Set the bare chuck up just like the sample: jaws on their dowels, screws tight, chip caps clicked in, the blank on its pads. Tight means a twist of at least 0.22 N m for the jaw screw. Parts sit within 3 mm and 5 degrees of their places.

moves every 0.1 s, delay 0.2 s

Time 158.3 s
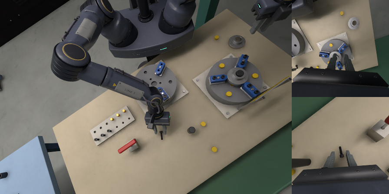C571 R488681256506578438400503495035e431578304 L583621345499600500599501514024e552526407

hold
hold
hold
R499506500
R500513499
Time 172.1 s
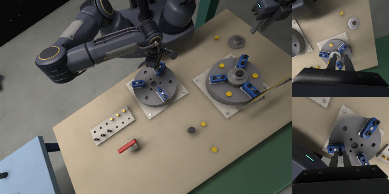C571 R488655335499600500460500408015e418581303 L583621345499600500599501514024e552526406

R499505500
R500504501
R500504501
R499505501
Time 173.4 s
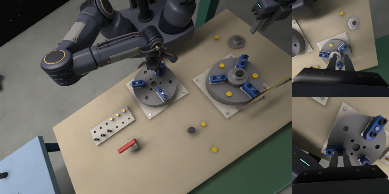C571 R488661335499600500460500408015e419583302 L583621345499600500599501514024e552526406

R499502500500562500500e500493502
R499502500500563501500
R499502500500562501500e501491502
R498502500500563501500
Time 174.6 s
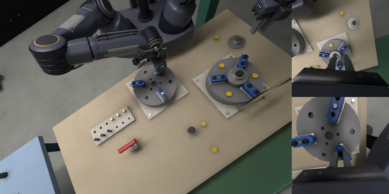C571 R488661335501600500461500592015e421572306 L583621345499600500599501514024e552526406

R497501501500562501500e505487507
R497501501500562501500
R497501501501564501500e507487508
R498501501501564501500
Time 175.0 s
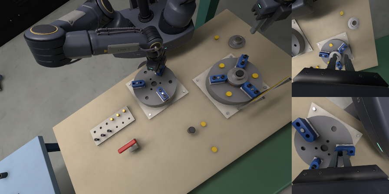C571 R488661335501600499557500582015e424564310 L583621345499600500599501514024e552526406

R498501501500563501500e508487508
R498501501500563501500
R498501501500564501500e508486510
R498501501500563501500
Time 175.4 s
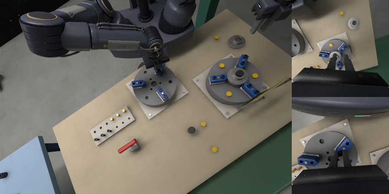C571 R488661334500600499600500506015e427558314 L583621345500600500599501514024e552526406

R498501501500563501500e509486511
R499501501500561500500
R499501502500550500500e514480518
R499501502500540501500e527469533
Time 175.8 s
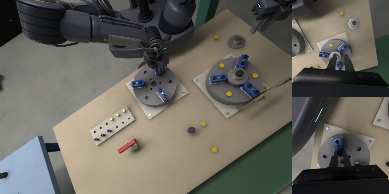C571 R488661335500600500567500426015e430552319 L583621345499600500599501514024e552526406

R499501502500534501500e538462547
R499501501500530500510e537468548
R499500501499520500509e525482533
R499500500499509500500
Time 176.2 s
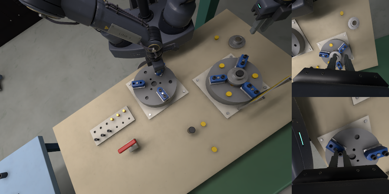C571 R488661335499600500516501401015e443539335 L583621345500600500599500514024e552526406

hold
hold
R500499501500500500500
hold
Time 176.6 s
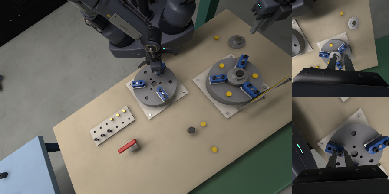C571 R488662334500600500503500400024e445537338 L583621345499600500599501514024e552526406

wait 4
R498500501
hold
hold
R499500501500496500500e503498504
R499499501500475500500e505497507
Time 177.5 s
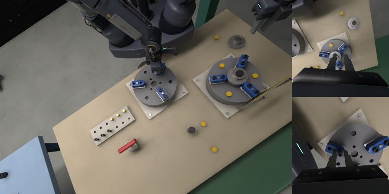C571 R488662335499600500503500400024e445537338 L583621345499600500599501514024e552526406

R499499501500453499500
R499499501500440499500
R498500501500438499500
R499499501500439500500
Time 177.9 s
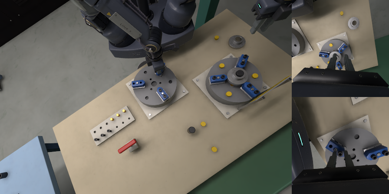C571 R488661335500600500547500412024e444538337 L583621345499600500599501514024e552526406

R499499501500439500500
R499499501500437499500
R499499501500439499500
R499499501500439499500e486513482
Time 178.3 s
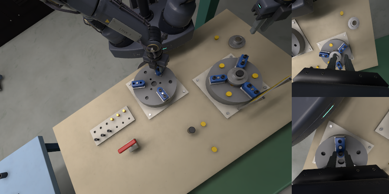C571 R488661335499600500598500481024e439542330 L583621345499600500599501514024e552526406

R499500501500439499500
R499500500499439499500
R499499501499438500500e489515484
R499499501500438500500
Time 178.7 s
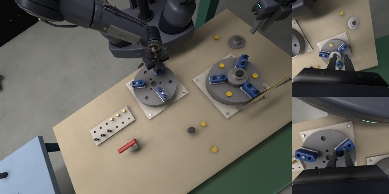C571 R488661335500600500576500564024e433547323 L583621345499600500599501514024e552526406

R499499501500437500500
R499499501500439499500
R499499501500439499500
R499500501500437499500e490518487
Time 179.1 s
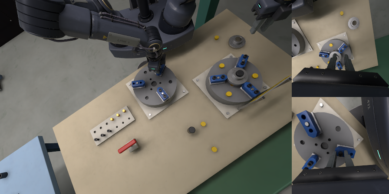C571 R488661335500600500498500600024e429553317 L583621345499600500599501514024e552526406

R499500501500438499500
R499499501499438499500
R499499501499439499500e494515490
R499499501500437500500
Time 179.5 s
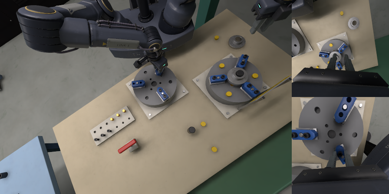C571 R488661335500600501421500561024e425559313 L583621345499600500599501514024e552526407

R499500500500437500500
R499499500500438499500e493517491
R499499501500439499500
R499499501500438499500
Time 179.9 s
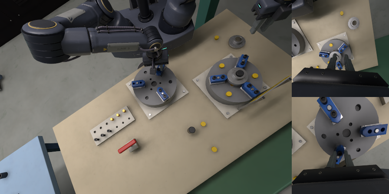C571 R488661335500600501403500476024e423566309 L583621345499600500599501514024e552526406

R499499501499441499476
R499500501499462499500e497510496
R499500501500483500500
hold
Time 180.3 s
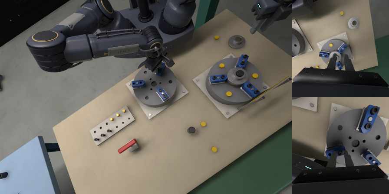C571 R487660335500600500447500416024e421570307 L583621345499600500599501514024e552526406

R499499500500499500500
hold
hold
hold
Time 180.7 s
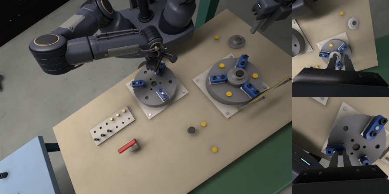C571 R488661335500600501460500408015e421572306 L583621345499600500599501514024e551526407

hold
R499499500500525500500
R499499500500550501500e503488505
R499499500499563501500
R499499500499564501500e505485507
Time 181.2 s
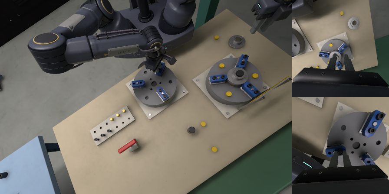C571 R488661335500600501442501419015e421571307 L583621345499600500599501514024e552526407

R498499500500564501500
R498499500500564501500
R498499500500564501500e506483510
R498499500500562501500
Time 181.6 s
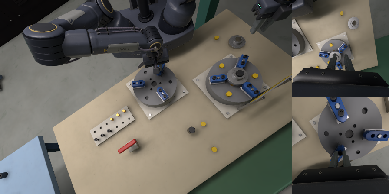C571 R488661335501600501400501507013e424563310 L583621345499600500599501514024e552526406

R497500500500562501500
R497500500500564502500e508484511
R497500500500564502500
R497500500500564502500
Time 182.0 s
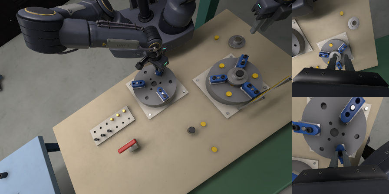C571 R488661335501600500442501581013e426557315 L583621345499600500599501514024e552526406

R497500500500562501500e509485512
R497500501500563501500
R497500501500562501500
R497500501501563501500
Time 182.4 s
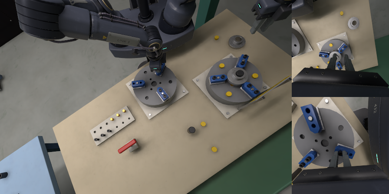C571 R488661335501600500528500596013e430550320 L583621345499600500599501514024e552526406

R497500501501562501500e510488513
R497500501501563501500
R497500501500563501500
R497500502500564501500
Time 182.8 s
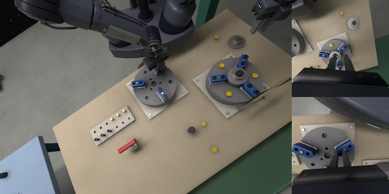C571 R488661334501600500592499539013e435544326 L583621345499600500599501514024e552526406

R498500502500563501500e513490516
R498500502501563501500
R498500502501563501500
R498500502500563501500
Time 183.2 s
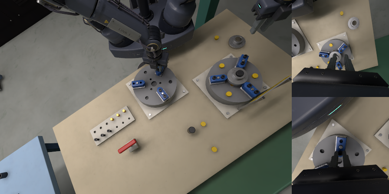C571 R488661334500600500588500453013e440540333 L583621345499600500599501514024e552526406

R498500502500563501500
R499500501500560501510e523489529
R499500501500539500500e520491526
R499500501500516500500
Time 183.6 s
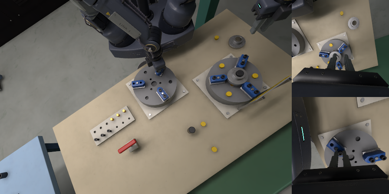C571 R488661335499600500518500402013e448535343 L583621345500600500599501514024e552526406

hold
hold
R499499500499500500500
hold
